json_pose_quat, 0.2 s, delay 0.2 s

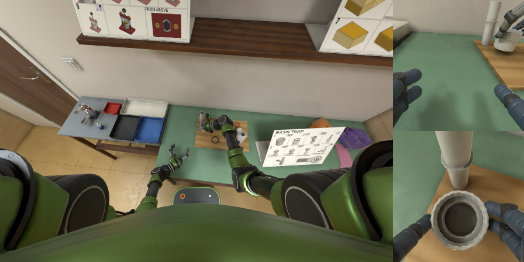R 597 -75 872, 49 18 -85, 33 -94 0, 60, tips 0 -38 145, 12 39 147, -12 39 146. L 441 104 839, 94 -24 -24, -25 -97 0, 90, tips 0 54 146, 12 -53 146, -12 -53 146. Base. Camera 97 -1 1764, 46 -1 -89, -2 -100 0
{"right": {"position": [0.597, -0.075, 0.872], "rotation": [0.046, -0.948, -0.162, -0.269], "gripper": 0.060, "thumb": [0.000, -0.038, 0.145], "index": [0.012, 0.039, 0.147], "middle": [-0.012, 0.039, 0.146]}, "left": {"position": [0.441, 0.104, 0.839], "rotation": [0.078, 0.782, -0.100, 0.610], "gripper": 0.090, "thumb": [0.000, 0.054, 0.146], "index": [0.012, -0.053, 0.146], "middle": [-0.012, -0.053, 0.146]}, "base": [0.000, 0.000, 0.000]}

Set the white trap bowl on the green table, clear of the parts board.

{"right": {"position": [0.556, 0.028, 0.879], "rotation": [0.080, -0.922, -0.271, -0.265], "gripper": 0.046, "thumb": [0.000, -0.029, 0.144], "index": [0.012, 0.032, 0.146], "middle": [-0.012, 0.032, 0.146]}, "left": {"position": [0.440, 0.104, 0.839]}}
